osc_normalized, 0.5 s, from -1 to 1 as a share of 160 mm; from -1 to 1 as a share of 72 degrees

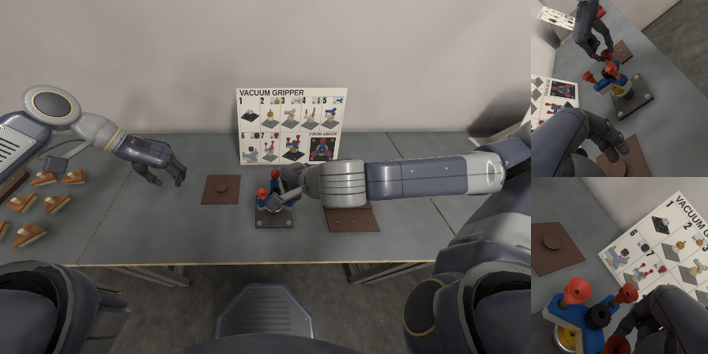R 377 -67 159, 5 -4 -100, 93 38 3, 9, tips 14 30 124, 16 62 124, 7 45 64, -10 43 57, -22 42 52. L 389 263 201, 0 0 -100, -9 100 0, 35, tips 16 -22 125, 24 -72 126, 7 -72 125, -10 -40 66, -21 -39 60. Base. Head 0 52. Camera 105 1 584, 62 0 -79, 0 -100 0

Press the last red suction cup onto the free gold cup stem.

[0.006, 0.001, 0.063, 0.000, 0.000, 0.000, 1.00, 0.000, -0.027, 0.007, -0.003, 0.020, 0.006, 0.001, -0.007, 0.021, 0.001, -0.007, 0.019, 0.002, -0.012, 0.021, 0.002, -0.001, -0.001, 0.000, 0.000, 0.000, 0.26, 0.000, 0.000, 0.000, 0.000, 0.000, 0.000, 0.000, 0.000, 0.000, 0.000, 0.000, 0.000, 0.000, 0.000, 0.000, 0.000, 0.000, 0.000, 0.000, 0.000]
